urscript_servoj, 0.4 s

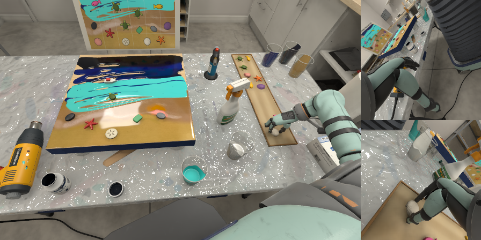R joints -9 48 27 77 123 -109 -58, 278 -542 19, 1 2 -100, 48 88 2, 28, tips 10 -2 104, 15 41 104, 5 37 63. L joints -21 68 21 90 139 -99 -53, 270 517 101, -7 -3 -100, -41 91 0, 81, tips 13 16 100, 18 -95 101, 3 -95 102. Torso joints 256. Base. Head -25 50. Camera 117 -32 611, 49 -27 -83, -42 -91 5
servoj([-0.1551, 0.8415, 0.4777, 1.3448, 2.1437, -1.8942, -1.0065]) # right
rq_move(166) # right
set_thumb([0.010, -0.002, 0.104]) # right
set_index([0.015, 0.041, 0.104]) # right
set_middle([0.005, 0.037, 0.063]) # right
servoj([-0.3652, 1.1812, 0.3702, 1.5750, 2.4322, -1.7245, -0.9184]) # left
rq_move(0) # left
set_thumb([0.013, 0.016, 0.100]) # left
set_index([0.018, -0.095, 0.101]) # left
set_middle([0.003, -0.095, 0.102]) # left
set_torso([0.256])
set_base([0.000, 0.000, 0.0000])
set_head([-0.4350, 0.8739])

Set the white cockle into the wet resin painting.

servoj([-0.1614, 0.8468, 0.4793, 1.3565, 2.1510, -1.8945, -0.9972]) # right
rq_move(174) # right
set_thumb([0.011, 0.000, 0.104]) # right
set_index([0.015, 0.040, 0.105]) # right
set_thumb([0.013, 0.017, 0.100]) # left
set_base([0.000, 0.000, 0.0001])
set_head([-0.4325, 0.8729])
